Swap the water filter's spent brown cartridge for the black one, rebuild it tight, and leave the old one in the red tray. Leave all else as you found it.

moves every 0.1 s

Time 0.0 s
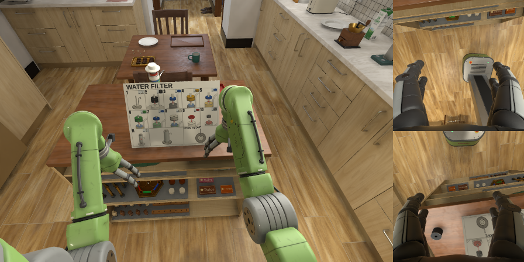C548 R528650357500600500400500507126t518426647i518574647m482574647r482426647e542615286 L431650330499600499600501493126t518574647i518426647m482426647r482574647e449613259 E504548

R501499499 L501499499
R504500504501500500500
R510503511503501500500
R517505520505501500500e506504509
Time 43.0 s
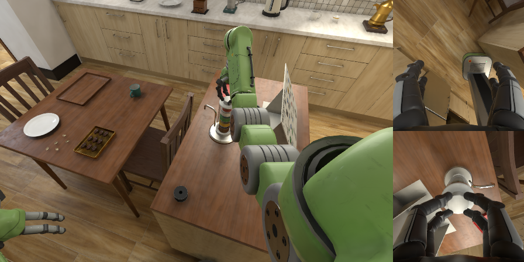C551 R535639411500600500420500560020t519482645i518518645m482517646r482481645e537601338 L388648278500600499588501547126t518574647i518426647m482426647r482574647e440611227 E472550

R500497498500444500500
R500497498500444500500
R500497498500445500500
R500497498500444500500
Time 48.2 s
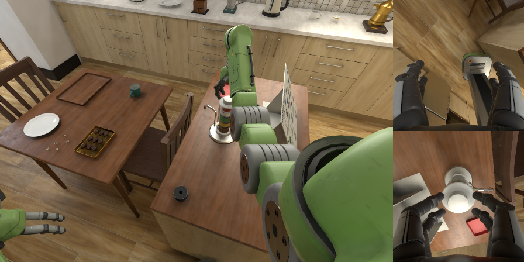C551 R535638412500600500423500564053t518466646i518535646m482535646r482464646e537600339 L388648278500600499588501547126t518574647i518426647m482426647r482574647e440611227 E472550

R499499498500555500500
R500499498500555500500
R500498498501556500500
R500499498501556500500
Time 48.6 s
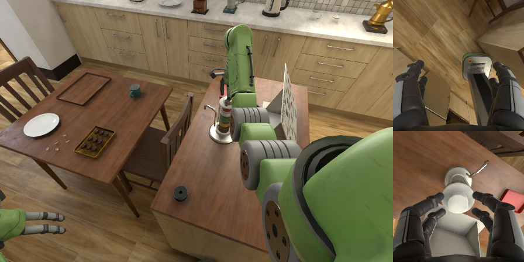C551 R535638412500600500493500600053t518466646i518535646m482535646r482464646e537601339 L388648278500600499588501547126t518574647i518426647m482426647r482574647e440611227 E472550

R500499498500556500500
R500498498500552500500
R500499497500533500500
hold
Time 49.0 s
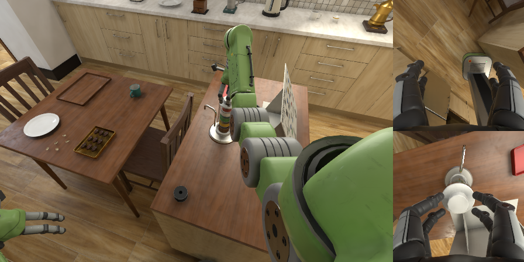C551 R535638412500600500551500586053t518466646i518535646m482535646r482464646e537601339 L388648278500600499588501547126t518574647i518426647m482426647r482574647e440611227 E472550

hold
R500498498
Rt500502500i500497500m500497500r500502500
Rt500504500i500495500m500495500r500505500
Rm500495500
Rt500504500i500495500m500495500r500505500
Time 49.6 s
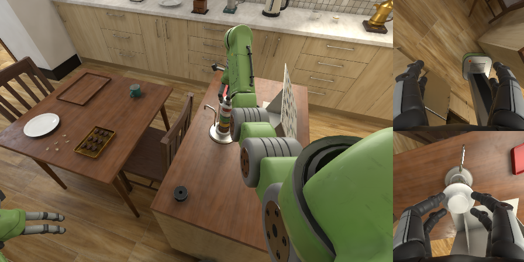C551 R535638412500600500550500586046t518469646i518531647m482531647r482468646e537601339 L388648278500600499588501547126t518574647i518426647m482426647r482574647e440611227 E472550

Rt500504500i500495500m500495500r500505500
Rt500504500i500495500m500495500
Rt500504500i500495500m500495500r500505500
Rt500504500i500495500m500495500r500504500
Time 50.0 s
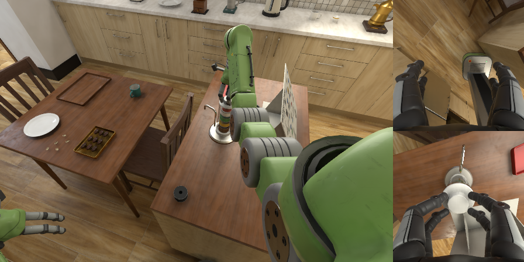C551 R535638412500600500550500586036t518473646i518525646m482526647r482473646e537601339 L388648278500600499588501547126t518574647i518426647m482426647r482574647e440611227 E472550

Rt500504500i500495500m500495500r500504500
Rt500504500i500495500m500495500r500504500
Rt500504500i500495500m500495500r500504500
Rt500504500i500495500m500498500r500504500
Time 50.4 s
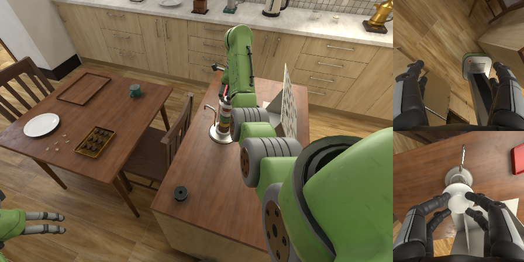C551 R535638412500600500550500586025t518478646i518520647m482521647r482477646e537601339 L388648278500600499588501547126t518574647i518426647m482426647r482574647e440611227 E472550

Rt500504501i500495500m500500499r500499500
Rt500508497i500486494m500485494r500514495
Rt500516493i500475488m500472488r500526489
Rt500518491i500472486m500470487r500529487
R499498498501497500500i500474488m500473488r500527489
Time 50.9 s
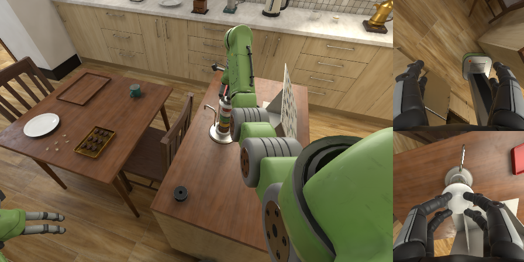C551 R535638412500600500550500586019t519481646i518516646m482518645r482479645e537601339 L388648278500600499588501547126t518574647i518426647m482426647r482574647e440611227 E472550

R499498497501478500500t500518492i500473487m500472487r500529488
R500498497500457500500t499517493i500475488m500474489r500527489
R500498498500447500500t499519492i500471485m500470486r500530486
R500498497500445500500t499522490i500468482m500467483r500534483
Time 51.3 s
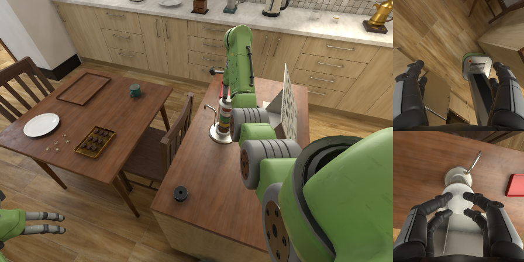C551 R535638412500600500502500600018t519482645i518516646m482518646r482480646e537601339 L388648278500600499588501547126t518574647i518426647m482426647r482574647e440611227 E472550

R500498497500445500500t499524488i500465479m500464480r500537480
R500498498500445500500
R501498498500445500500
R501498498500445500500
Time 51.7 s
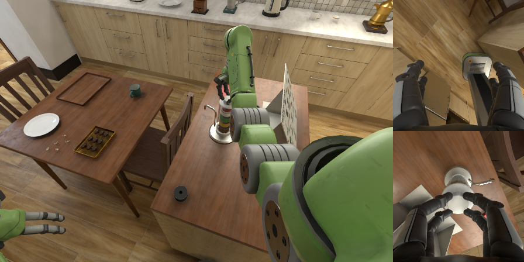C551 R535638412500600500429500571018t519482645i518516646m482517646r482480645e537601338 L388648278500600499588501547126t518574647i518426647m482426647r482574647e440611227 E472550

R501498498500445500500
R501497498500445500500
R501497499500444500500
R501497499500444500500
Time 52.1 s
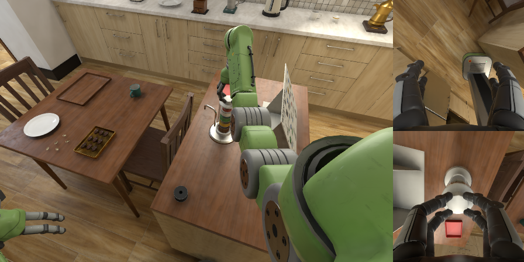C551 R535638411499600500400499498018t519482645i518516646m482517646r482480645e537599338 L388648278500600499588501547126t518574647i518426647m482426647r482574647e440611227 E472550

R501498499500445499500
R501498499500445499500
R500497499500445500500
R500497499500445500500
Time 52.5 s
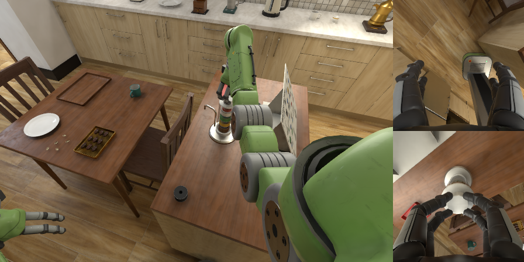C551 R535638411500600499432499426018t519483645i518516646m482518646r482480645e537597337 L388648278500600499588501547126t518574647i518426647m482426647r482574647e440611227 E472550

R500497499501445500500
R500497500501444499500
R500497500500445499500e499493500
R499497500500445500500
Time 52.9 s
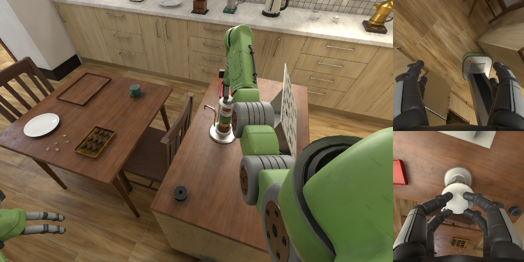C550 R535638412500600499506499400017t519483645i518516646m482518646r482480645e537594337 L388648278500600499588501547126t518574647i518426647m482426647r482574647e440611227 E472550

R499497500501445500500
R499497499501445500500
R499497499501445500500
R499497499501444500500
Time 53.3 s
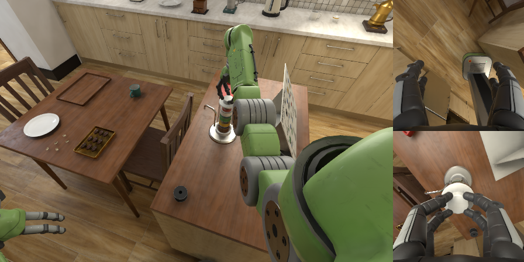C551 R535638412500600499576499435017t519483645i518516646m482518646r482480645e537590336 L388648278500600499588501547126t518574647i518426647m482426647r482574647e440611227 E472550

R499497498501444500500
R499497498500448500500
R499497498500467500500
hold
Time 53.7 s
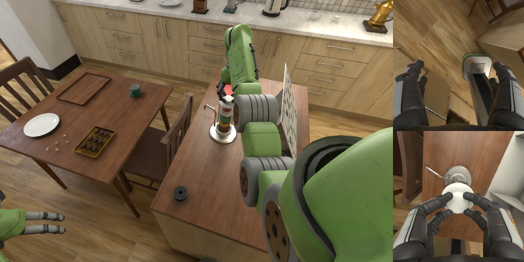C551 R535638412501600499600499498017t519483645i518516646m482517646r482480645e537586335 L388648278500600499588501547126t518574647i518426647m482426647r482574647e440611227 E472550

R499497498501498501500t499521490i501467482m501467483r501533483
Rt499522489i501466480m501466481r501535482
Rt499523488i501464479m501464480r501536480
Rt499518492i501472486m501472487r501529487
R499497498500501500500t500506498i500490497m500490497r500510497
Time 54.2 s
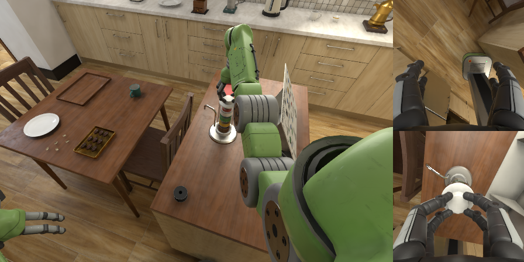C551 R535638412500600500600500500017t519483645i518516646m482518646r482480645e537587335 L388648278500600499588501547126t518574647i518426647m482426647r482574647e440611227 E472550

Rt500499500i500501500m500501500r500499500
R499497498500501500500t500499500i500501500m500501500r500499500
R499498497501501500500t500498500i500501500m500501500r500499500
R499498498501502500500t500498500i500501500m500501500r500498500
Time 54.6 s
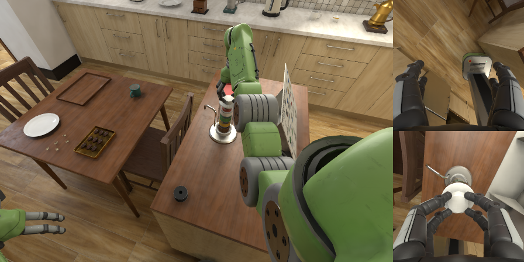C551 R535637412501600500600499498022t520480645i518519646m482520646r482478646e537587335 L388648278500600499588501547126t518574647i518426647m482426647r482574647e440611227 E472550

Rt499494500i500507500m500506500r500494500
Rt499487501i500516500m500514500r500486500
R500500498500505500500t499488501i500519499m500517499r500487500
R500500498500523500500t499491501i500511500m500510500r500492501
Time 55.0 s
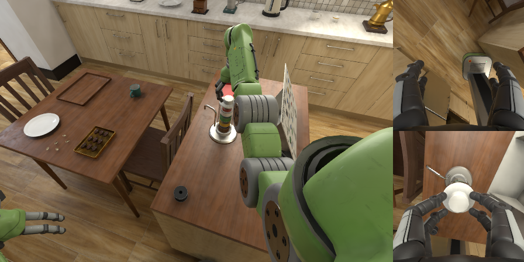C551 R535637412500600500600500494047t519469646i518532647m482532646r482467646e537587335 L388648278500600499588501547126t518574647i518426647m482426647r482574647e440611227 E472550

R500500499500543500500i500503500m500503500r500498500
R500499499500553500500
R500499498500555500500
R500498498500555500500
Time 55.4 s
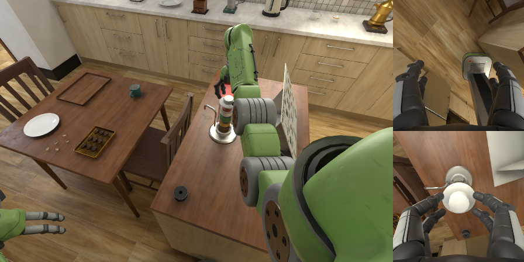C551 R535637412500600500573500432054t518465647i518535646m482535646r482465646e537590336 L388648278500600499588501547126t518574647i518426647m482426647r482574647e440611227 E472550

R500499498500555500500
R500499498500555500500
R500499498500555500500
R500499499500555500500
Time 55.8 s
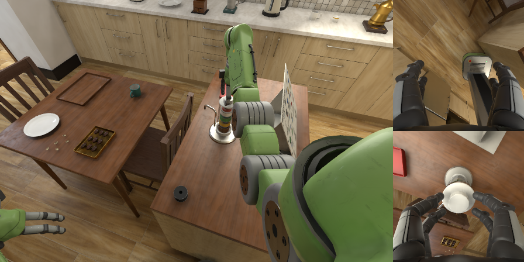C551 R535637412500600500502500400054t518465647i518535646m482535646r482466646e537594337 L388648278500600499588501547126t518574647i518426647m482426647r482574647e440611227 E472550

R501499499500555500500
R501499498500554500500
R500499498500555500500
R499499498500555500500
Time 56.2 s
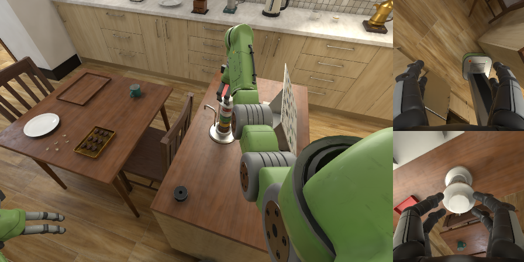C551 R535637412500600500429500429054t518465647i518535646m482535646r482466646e537597337 L388648278500600499588501547126t518574647i518426647m482426647r482574647e440611227 E472550

R500498498500555500500
R500499497500554500500
R500499497500554500500
R499499497500555500500
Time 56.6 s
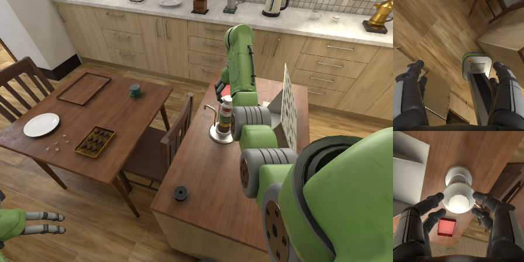C551 R535637411500600500400500501054t518465647i518535646m482535646r482466646e537599338 L388648278500600499588501547126t518574647i518426647m482426647r482574647e440611227 E472550

R500499498500555500500
R500499498500555500500
R500498498500554500500
R500499498500554500500
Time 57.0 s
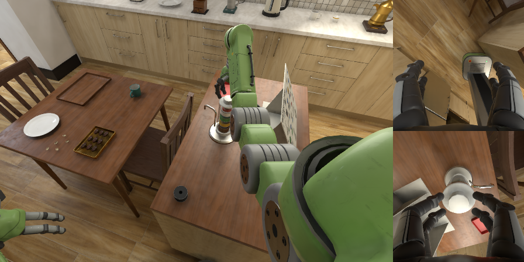C551 R535637411500600500431500573054t518465647i518535646m482535646r482466646e537601339 L388648278500600499588501547126t518574647i518426647m482426647r482574647e440611227 E472550

R500498499500555500500
R500499498500555500500
R500498498501555500500
R500499497501555500500
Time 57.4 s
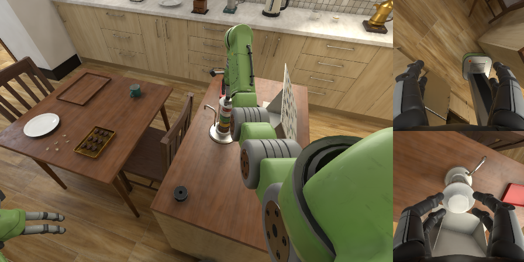C551 R535638412500600500504500600054t518465647i518535646m482535646r482466646e537601339 L388648278500600499588501547126t518574647i518426647m482426647r482574647e440611227 E472550

R499498498500552500500
R499499497500533500500
hold
hold
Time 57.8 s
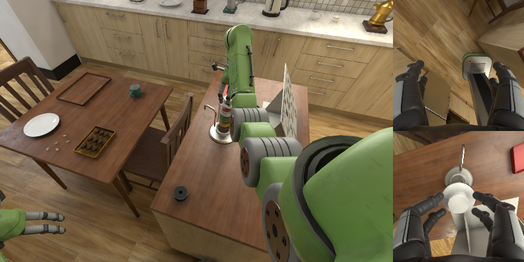C551 R535638412500600500551500586054t518465647i518535646m482535646r482466646e537602339 L388648278500600499588501547126t518574647i518426647m482426647r482574647e440611227 E472550

R500499498500500500500
R500499498
hold
Rt500503500i500497500m500497500r500502500
Rt500505500i500495500m500495500r500505500
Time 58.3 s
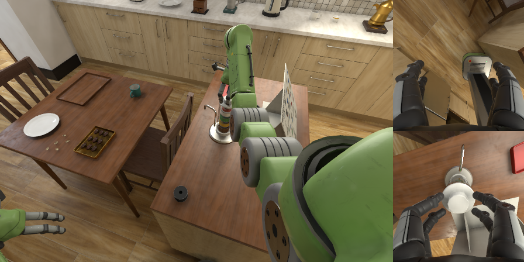C551 R535638412500600500552500586053t518466647i518535647m482535646r482466646e537601339 L388648278500600499588501547126t518574647i518426647m482426647r482574647e440611227 E472550

Rt500505500i500495500
Rt500505500i500495500m500495500r500505500
Rt500505500i500495500m500495500r500504500
Rt500505500i500495500m500495500r500505500
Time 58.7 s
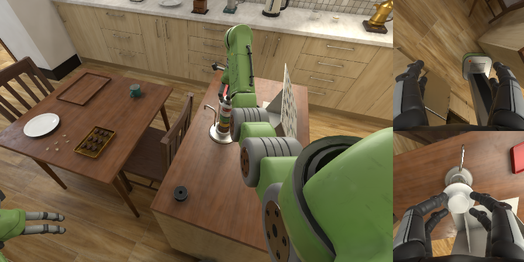C551 R535638412500600500551500586040t518472647i518529647m482529646r482471646e537601339 L388648278500600499588501547126t518574647i518426647m482426647r482574647e440611227 E472550

Rt500505500i500495500m500495500r500504500
Rt500505500i500495500m500495500r500504500
Rt500505500i500495500m500495500r500504500
Rt500505500i500495500m500495500r500504500
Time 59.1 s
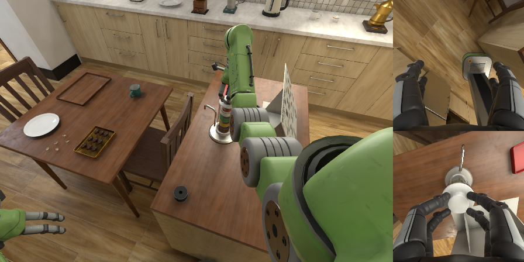C551 R535638412500600500551500586028t518478647i518523647m482523646r482476646e537601339 L388648278500600499588501547126t518574647i518426647m482426647r482574647e440611227 E472550

Rt500501500i500495500m500495500r500504500
Ri500495500m500500501r500504500
R500499498500497500500t500502499i500499500m500499500r500501500
R500499498500478500500t500514495i500485494m500484494r500515495
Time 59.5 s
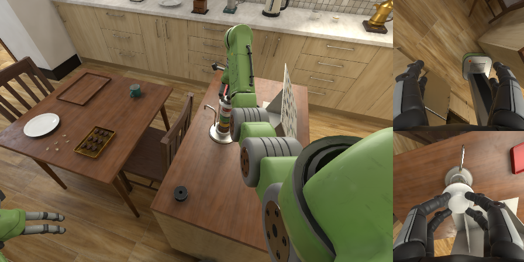C551 R535638412500600500550500587025t518479647i518520647m482522647r482478647e537601339 L388648278500600499588501547126t518574647i518426647m482426647r482574647e440611227 E472550

R500499498500458500500t500524490i500471486m500469485r500529487
R500499498500448500500t500529486i500462478m500461478r500539479
R500498498500445500500i500464479
R500497498500445500500t499526487
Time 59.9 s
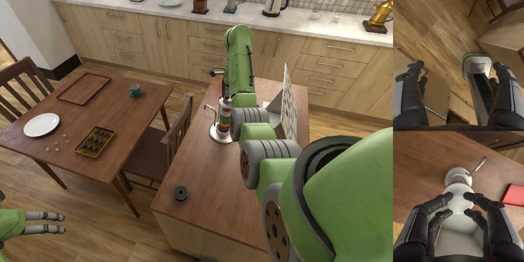C551 R535638412500600500484500599018t520483646i518517646m482518646r482481646e537601339 L388648278500600499588501547126t518574647i518426647m482426647r482574647e440611227 E472550

R500497498500445500500m500464480
R500497498500446500500
R500497498500446500500
R500497499500446500500
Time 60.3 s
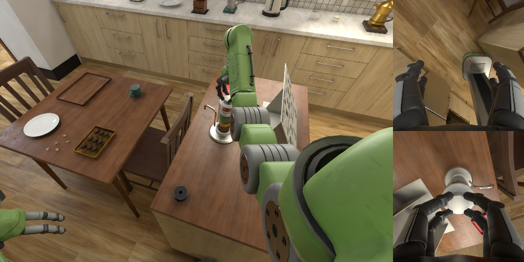C551 R535638411500600500419500558018t520484646i518517646m482518646r482481646e537600338 L388648278500600499588501547126t518574647i518426647m482426647r482574647e440611227 E472550

R500497499500445500500
R500497499501445500500
R500498499501446500500
R500498499500445500500
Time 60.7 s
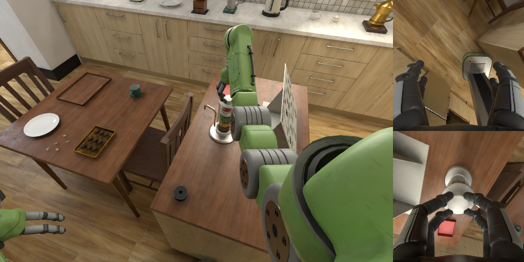C551 R535638411500600500402500482017t520484646i518517646m482518646r482481646e537599338 L388648278500600499588501547126t518574647i518426647m482426647r482574647e440611227 E472550

R499498499500446500500
R499498499500446500500
R499498499500446500500
R499498499501445500500
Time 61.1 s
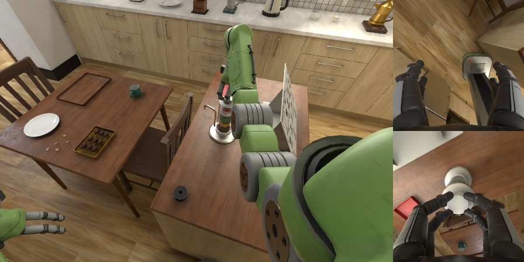C551 R535637411500600499443499418017t520484646i518517646m482518646r482481646e537596338 L388648278500600499588501547126t518574647i518426647m482426647r482574647e440611227 E472550

R499498499501445500500e499496498
R499498499500446500500
R499498498500446500500i501464479m501464479r501537479
R500498498501446500500i501464479m501464479r501537479
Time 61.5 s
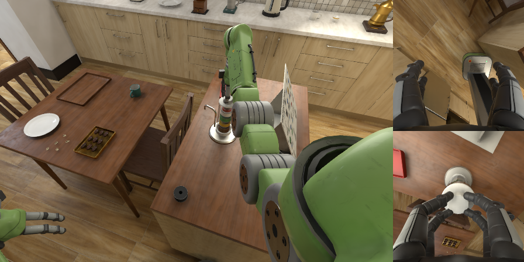C551 R535638412500600499519499402017t520484646i518517646m482518646r482481646e537593336 L388648278500600499588501547126t518574647i518426647m482426647r482574647e440612227 E472550

R500498498501449500500i501464480m501464480r501537479
R500497498500468500500i501464480m501464480r501537479
R500496498500487501500t498524488i501464479m502464480r501537479
R500494498i502464479m502464480r502537479
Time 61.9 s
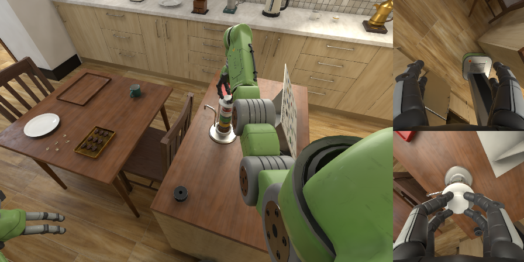C551 R535637412500600500563499423017t520484646i518517646m482518646r482481646e537591336 L388648278500600499588501547126t518574647i518426647m482426647r482574647e440612227 E472550

R500494498i502464479m502464480r502537479
R500495498i502464479m502464480r502537479
Ri502464479m502464480r502537479
Rt497524488i502464479m502464480r502537479
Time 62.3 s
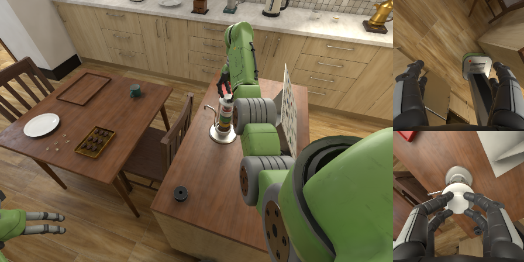C551 R535636412500600500563500423017t520484646i518517646m482518646r482481646e537590336 L388648278500600499588501547126t518574647i518426647m482426647r482574647e440612227 E472550

R500498498i502464479m502464480r502537479
R500496498i502464479m502464479r502536479
R500488498i502464479m502464479r502536479
R500478497i502464479m502464479r502536479
R500469497i502464479m502464479r502536479
